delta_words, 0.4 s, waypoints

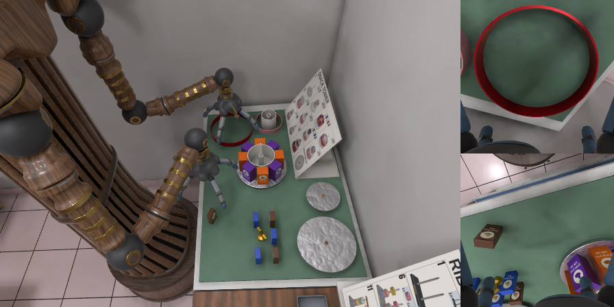R -190 1079 673, 0 100 0, 87 0 50, 195, tips 0 -131 165, 131 0 165, 0 131 165, -131 0 165. L -104 1127 1046, 0 100 0, -38 0 -93, 195, tips 0 137 159, 137 0 162, 0 -137 162, -137 0 162. Base. Camera 1195, -7 79 60, 100 9 0

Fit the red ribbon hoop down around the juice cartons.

R right 0t500500500i500500500m500500500r500500501 L right 1 down 23t500486511i483500509m500517508r517500508 B500500500
